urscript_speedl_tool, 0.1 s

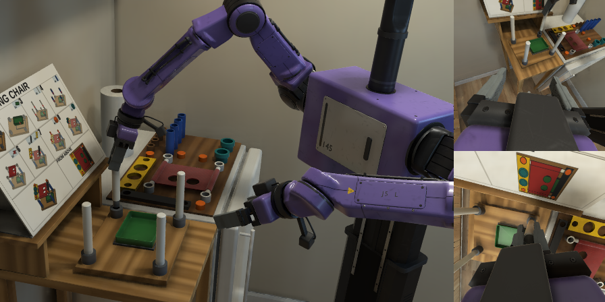R -251 699 1304, -30 95 -7, -23 0 97, 20. L 68 595 940, -61 57 55, 67 0 75, 94. Base. Camera 1735, 3 44 90, 100 -7 0

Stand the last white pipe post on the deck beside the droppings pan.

speedl(in_tool([0.006, -0.005, 0.003, 0.00, 0.00, 0.00]), a=5) # right
rq_move(255) # right
speedl(in_tool([0.000, 0.000, 0.000, 0.00, 0.00, 0.00]), a=5) # left
rq_move(0) # left
set_base([0.000, 0.000, 0.00])
